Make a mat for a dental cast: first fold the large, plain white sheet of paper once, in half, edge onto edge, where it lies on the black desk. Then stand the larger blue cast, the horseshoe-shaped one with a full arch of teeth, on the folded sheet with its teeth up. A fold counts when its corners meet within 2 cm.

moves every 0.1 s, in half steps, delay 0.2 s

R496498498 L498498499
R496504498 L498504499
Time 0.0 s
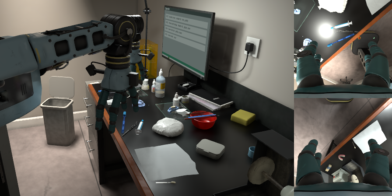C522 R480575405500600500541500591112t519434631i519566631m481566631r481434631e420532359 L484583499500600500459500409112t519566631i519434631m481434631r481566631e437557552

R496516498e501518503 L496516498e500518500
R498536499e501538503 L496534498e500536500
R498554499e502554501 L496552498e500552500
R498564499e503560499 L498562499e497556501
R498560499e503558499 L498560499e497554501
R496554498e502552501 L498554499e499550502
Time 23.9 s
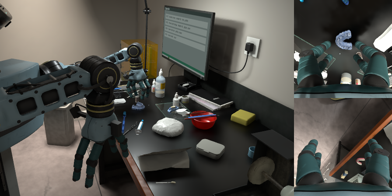C522 R473594379500600500554500584112t519434631i519566631m481566631r481434631e409554340 L491619550511599492422514561054t519535631i519465631m481465631r481535631e415596556

L495532496
L495532498500494500500
L496532498
L496530498
L498520499
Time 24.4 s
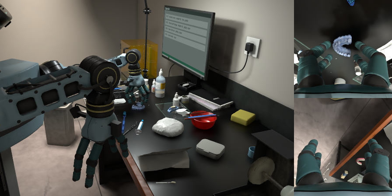C522 R473594379500600500554500584112t519434631i519566631m481566631r481434631e409554340 L490627549512599493415514551054t519535631i519465631m481465631r481535631e411599555

hold
L498504499
L498500499t500495500i500505500m500505500r500495500
hold
Lt500495500i500505500m500505500r500495500
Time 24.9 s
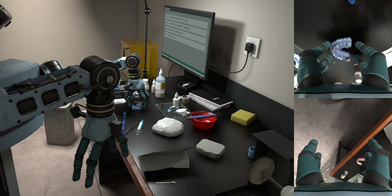C522 R473594379500600500554500584112t519434631i519566631m481566631r481434631e409554340 L490631549512599493415514550054t519535631i519465631m481465631r481535631e410600555

Lt500495500i500505500m500505500r500495500
Lt500495500i500505500m500505500r500495500
Lt500495500i500505500m500505500r500495500
Lt500498500i500505500m500501500r500495500
Lt500501500i500506500r500500499
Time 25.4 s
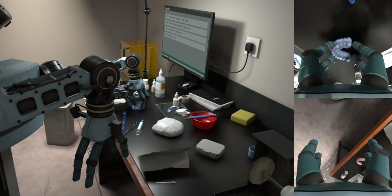C522 R473594379500600500554500584112t519434631i519566631m481566631r481434631e409554340 L490631549512599493415514550039t519527631i519472631m481472631r481528631e410600555

Lt500497499i500504499m500505499r500496499
Lt500493499i500508498m500510498r500491498
Li500509498m500511498r500489498
Lt500493499i500509498
hold
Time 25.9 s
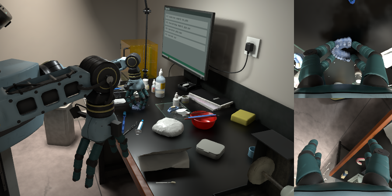C522 R473594379500600500554500584112t519434631i519566631m481566631r481434631e409554340 L490631549512599493415514550035t519526631i519474631m481473631r481527631e410600555

hold
L498482499t500494498i500510497m500511497
L498462499t500493498i500511497m500512497r500489497
L498440499t500495499i500508498m500510498r500491498
L498428499
L498420499t500495499m500511498e524474506
